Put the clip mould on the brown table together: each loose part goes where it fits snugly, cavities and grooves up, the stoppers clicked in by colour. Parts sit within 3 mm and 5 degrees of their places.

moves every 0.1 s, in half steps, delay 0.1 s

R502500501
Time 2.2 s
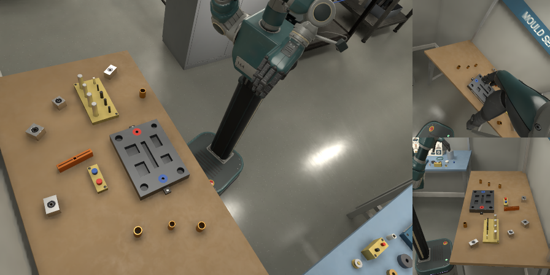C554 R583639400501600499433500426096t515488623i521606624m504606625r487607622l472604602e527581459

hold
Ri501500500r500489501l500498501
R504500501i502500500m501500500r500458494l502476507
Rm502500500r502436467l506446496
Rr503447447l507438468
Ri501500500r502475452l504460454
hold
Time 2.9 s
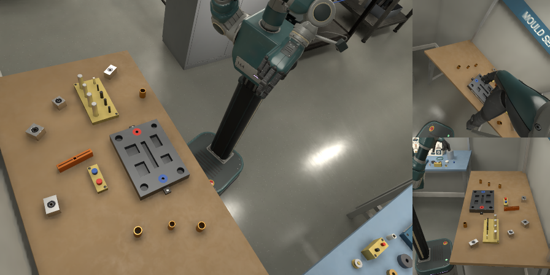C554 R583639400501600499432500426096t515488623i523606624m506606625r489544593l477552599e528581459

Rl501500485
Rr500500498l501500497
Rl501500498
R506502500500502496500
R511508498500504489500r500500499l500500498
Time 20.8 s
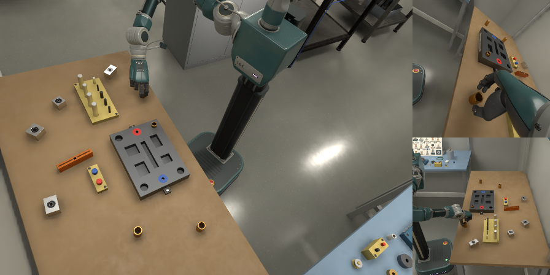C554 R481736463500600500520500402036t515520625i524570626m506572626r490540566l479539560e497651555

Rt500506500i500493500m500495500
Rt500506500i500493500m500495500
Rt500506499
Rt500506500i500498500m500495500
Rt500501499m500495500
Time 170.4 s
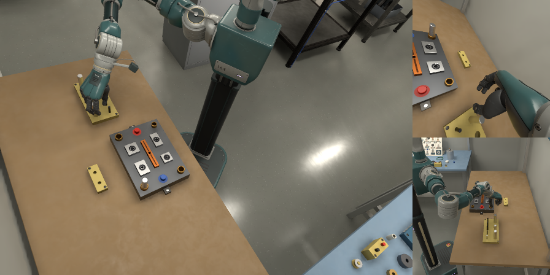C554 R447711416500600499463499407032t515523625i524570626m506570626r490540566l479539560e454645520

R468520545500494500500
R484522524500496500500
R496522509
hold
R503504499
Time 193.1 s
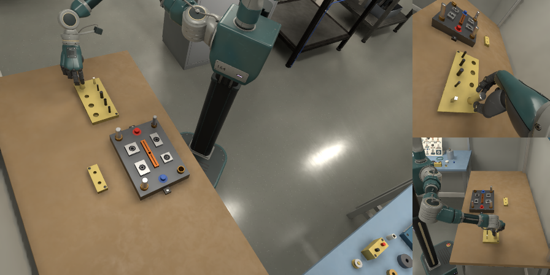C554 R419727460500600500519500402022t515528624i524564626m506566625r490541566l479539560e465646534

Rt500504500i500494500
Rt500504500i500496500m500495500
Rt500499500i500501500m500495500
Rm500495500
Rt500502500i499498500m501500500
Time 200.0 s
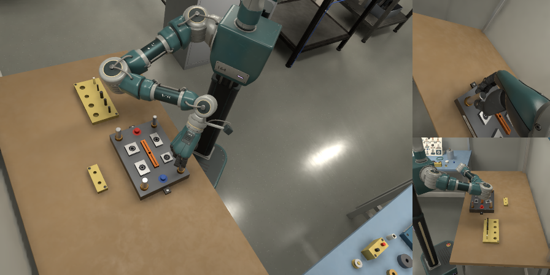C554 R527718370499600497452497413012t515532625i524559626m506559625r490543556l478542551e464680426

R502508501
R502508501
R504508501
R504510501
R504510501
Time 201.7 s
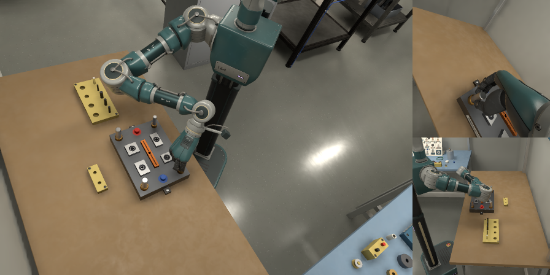C554 R527725370499600497451497413012t515532625i524559626m506559625r490543556l478542551e464684427

R504484501t500499500i500502500m500502500
R504474501t500498500i500502500m500503500
R501464503t500498500i500503500m500503500e493478495
R490462505502498501500t500494500i500508500m500507500r500499504l500499503e486474503
R474466507502496501500t500500499i499503500m500502500e470476523
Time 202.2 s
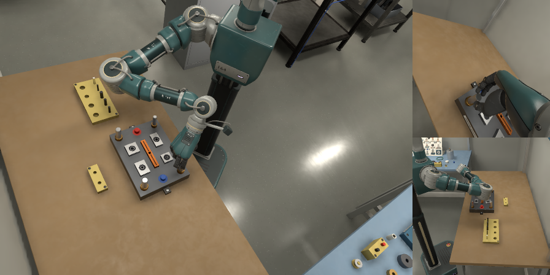C554 R527718370499600497452497412019t515529625i525563626m506563625r490543556l478542551e464681426

R447476516500490500500t500500499m500501500r500497505l501498506e450476558
R422484526500484500500t500502500m500499500r500497504l500499504e432470594
R405488535501480498500r500498504e428466622
R399492541500478500500r500500502l500500502e434462640
R400496548500478500500r500500502e447460649
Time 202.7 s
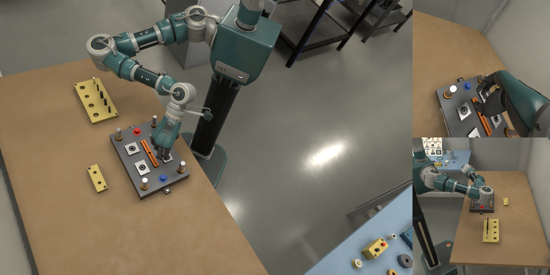C554 R505713377499600498465498406022t515528625i524565626m506565625r490539563l478540557e448672451

R403496553500478500500r500500502l501500502e462456657
R405498558500480500500r500500502e480454653
R409498566500480500500e495450654
R413500572503478499500r500501501l500500501
R418500576502478501500
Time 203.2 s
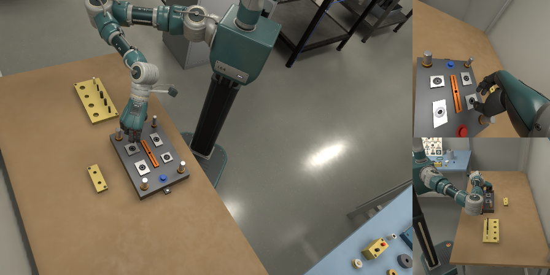C554 R480713393500600499484499401022t515528625i524565626m506565625r490540566l479540559e443659490

R423500580500478500500
R427502586500478500500
R432506590500478500500
R437512592500478500500e551456590
R444520592500478500500e550464577
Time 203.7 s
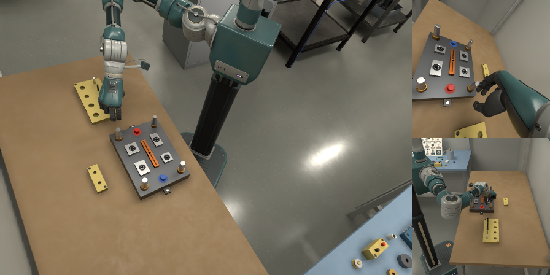C554 R462714414500600499502499400022t515528625i524565626m506565625r490540566l478539560e451648515

R451528588502480501500e543474557
R465540570502482501500
R480546548502484501500
R491542524
R499530508
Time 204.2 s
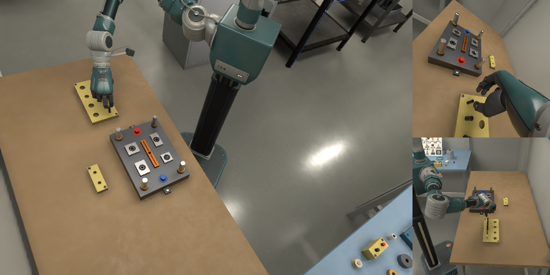C554 R452723432500600500518500402022t515528625i524565626m506565625r490540566l478539560e460642528

R504516501
R504506500
hold
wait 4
R503498497
hold
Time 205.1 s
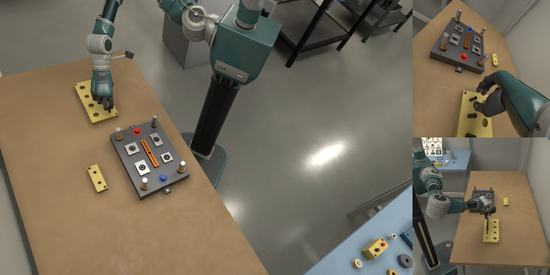C554 R451727433500600500518500402022t515528625i524565626m506565625r490540566l478539560e459642527

hold
hold
R503506499
R503516499
R503520499
R502520501
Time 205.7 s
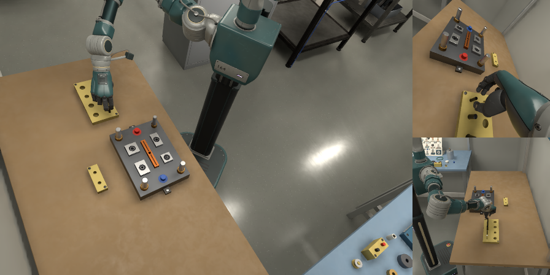C554 R451728432500600500519500402022t515528625i524565626m506565625r490540566l478539560e459643527

R504518501
R504518500t500504499i500496499m500498500
R503512499t500506499i500494499m500495500
R503506499t500506500i500494500
Ri500496500m500495500
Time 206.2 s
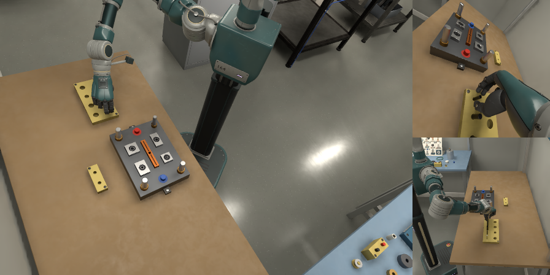C554 R451733432500600500519500402017t515531624i524562625m506563625r490540566l478539560e457644525

R504500500t500503500i500496500m500495500
Rt500504500i500495500m500495500
Rt500505500i500495500m500495500
Ri500495500m500495500
Ri500495500m500495500
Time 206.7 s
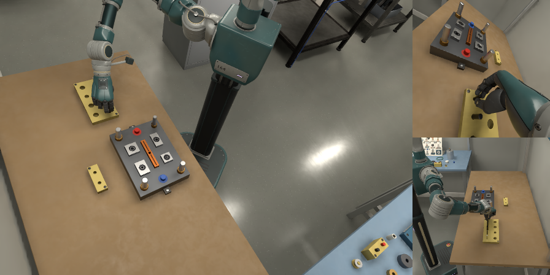C554 R451733432500600500519500402003t515537624i524555626m506556625r490540566l478539560e457644525

Rt500504498i499498499m500499499
Rt500506498r500500497l501500498
Rt500508498i499497499m500498499
R503492499m500496499r500500497l501500497
R503482499t501506499r500500497
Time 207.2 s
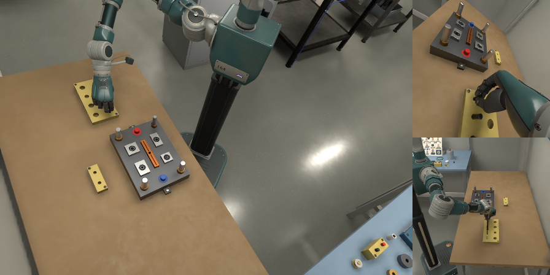C554 R451733432500600500519500402001t515539624i524554626m506555625r490540564l479540558e457644525

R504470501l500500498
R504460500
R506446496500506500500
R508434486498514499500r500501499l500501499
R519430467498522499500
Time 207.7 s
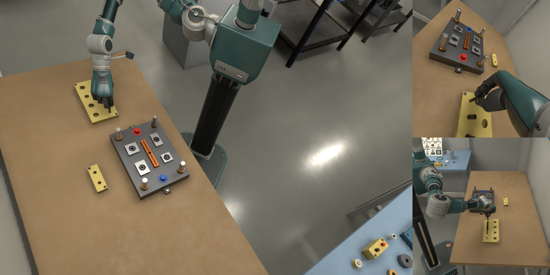C554 R452725432500600500517500401000t515539625i524553626m506554626r490540561l479540556e460642528

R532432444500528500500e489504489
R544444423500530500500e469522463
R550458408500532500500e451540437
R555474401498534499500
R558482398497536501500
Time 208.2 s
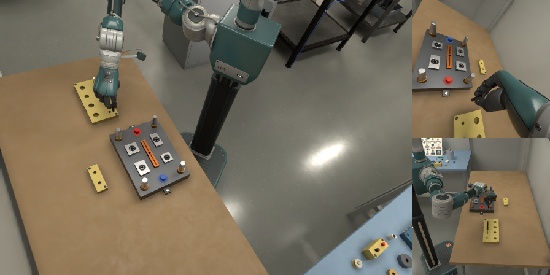C554 R461708414500600499490499401000t516541624i524552626m506552625r490541560l478541555e451648516

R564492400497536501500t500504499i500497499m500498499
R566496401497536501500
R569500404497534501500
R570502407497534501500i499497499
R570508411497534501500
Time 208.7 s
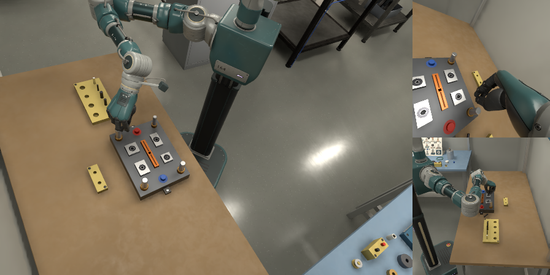C554 R476707390499600497462497408000t515542624i524551626m506551625r490541560l478541555e442661485

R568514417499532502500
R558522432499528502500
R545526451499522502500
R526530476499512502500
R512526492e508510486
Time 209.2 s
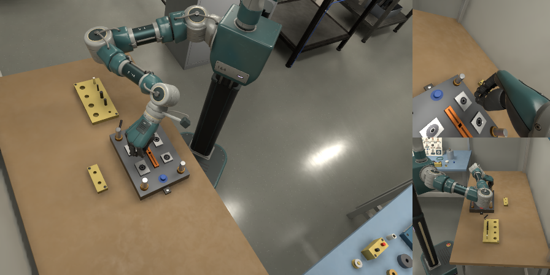C554 R491712370498600497439496421000t515542624i524551626m506551625r490541560l478541555e449673450

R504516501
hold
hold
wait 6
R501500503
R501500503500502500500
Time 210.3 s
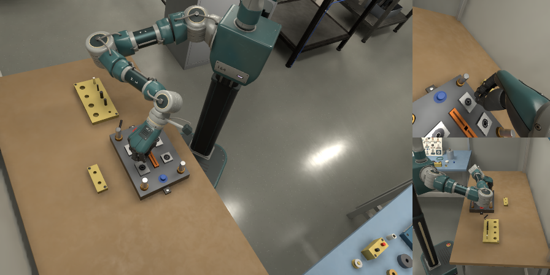C554 R492715369497600496438495422000t515542624i524551626m506551625r490541560l478541555e450675448

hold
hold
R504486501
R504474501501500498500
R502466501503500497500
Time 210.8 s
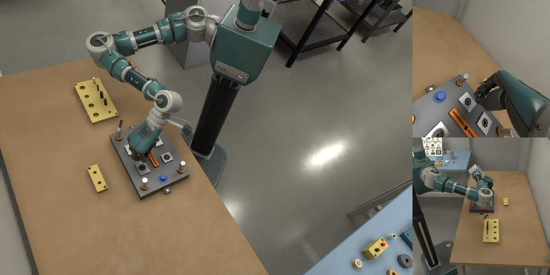C554 R492715369497600497437496423000t515542624i524551626m506551625r490541560l478541555e450675448

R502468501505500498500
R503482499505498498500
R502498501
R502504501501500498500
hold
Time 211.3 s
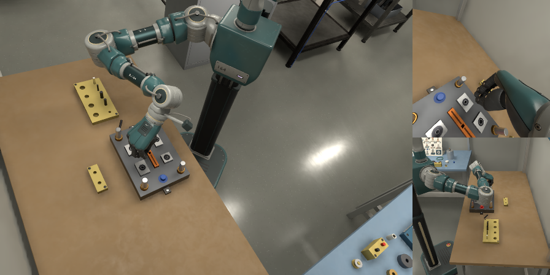C554 R492709369500600500437500422000t515542624i524551626m506551625r490541560l478541555e449672447

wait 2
Rt500502499i499500500m500498499
Rt499491502i501513503m499494494
Rt500475504i499533504m498487476r500500502l501499501
Rt498461502i494547500m499489460l500500502
Rt501458498i492540496m501499459l500500502
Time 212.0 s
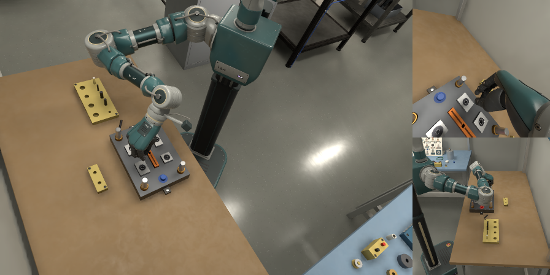C554 R492710369500600500437500422005t515533626i525563628m505544617r490541561l479540555e449672447

Rt501470496m501504475r500500502l500500502
Rt501481495i496512496m501503491r500500502l500500502
Rt500491497m500502496r500500502
Rr500500502l500500501
Rt500499500l500499501
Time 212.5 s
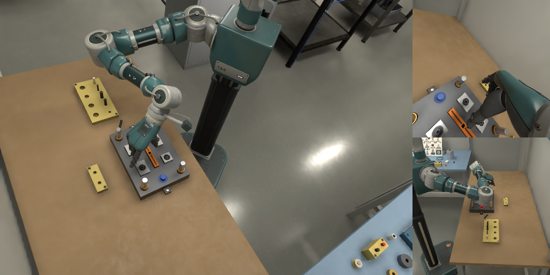C554 R492709369500600500437500422068t515489623i516602625m506542576r490541564l478540558e449672447

Rt499500500
R499494504t500507502i500494501l501499501
R493484508500504500500t500512501i500489501
R478478517500510500500t500514500i499488500
R458480531500518500500t500512496
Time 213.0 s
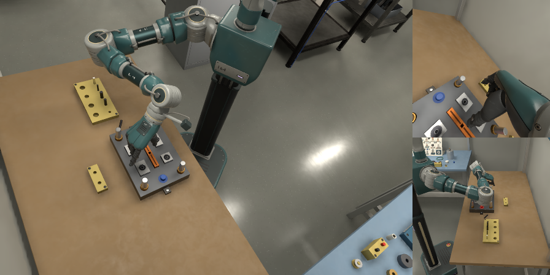C554 R491708369500600500436500423061t515494624i515597626m506544574r490541565l479539560e449672447

R441484548499524502500t500510491i500493491e478480558
R431490564502530501500t501512484i501490484e477478572
R430494576502534501500t500510486i501489483e479480582
R436496583500536500500t501512490i501490489
R447500589500534500500t501511496i501490496
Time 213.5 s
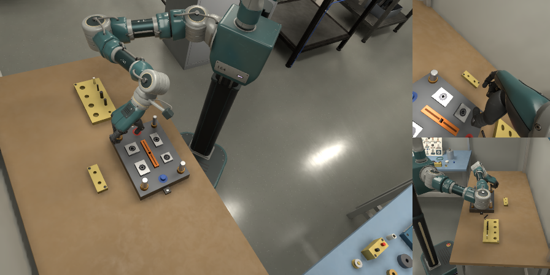C554 R475705383500600500420500439032t516514610i516579611m506544574r490541566l479539560e444667463

R459506596502534501500t501510499i501489500
R471518598502534501500t501507500i501495500
R481532595502534501500t500503498i501496498m500500499r500500499l500500499
R490550588502534501500t499495500i500498500m501500500r500500501l499500500
R498566578500536500500t500499500i500496500l500500501
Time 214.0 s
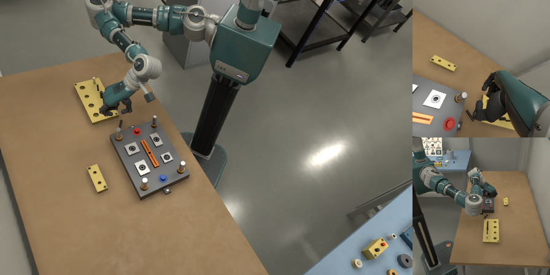C554 R464708407500600499406500467014t517527606i517568607m506544574r490541565l479539559e443663485

R502580563500534500500t500501501i500497501m500500501l500500501
R504588546502534501500t501504500
R504584529502530501500t501505500
R505574515500524500500t501507497i501493497m500500499r500500498l500500498
R506556507500518500500t500501500i500499500m500500501r500499500l500500499
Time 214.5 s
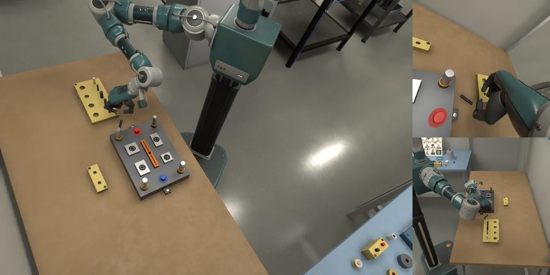C554 R464729422500600500400500497011t517527606i518564608m506544574r490541566l479539560e444666490

R505538504t500502499i501497499m500500499r500500499e500510489
R504520501t500498502i500503502m500500501r500500501
R502506501500500500500i499502501
Rt500499501
hold
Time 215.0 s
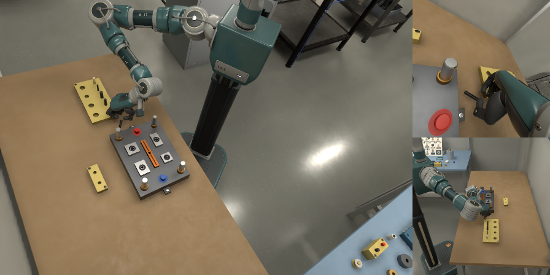C554 R464738423500600500400500505008t518530606i518563608m506543574r490540566l478539559e444670487

Ri500501500
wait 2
R502502501
R502506501
R502510501
R502510501
R504510501
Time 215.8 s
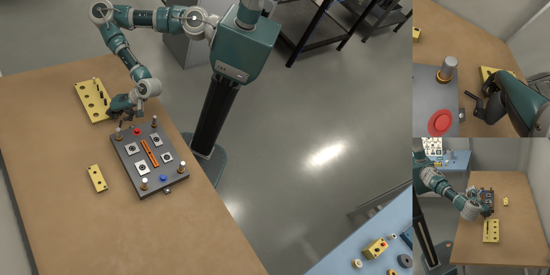C554 R464740423500600500400500505009t518530607i518564608m506543575r490540566l478539559e444671487

R504510500
R503512499
R500512500
R502510501
R504510501
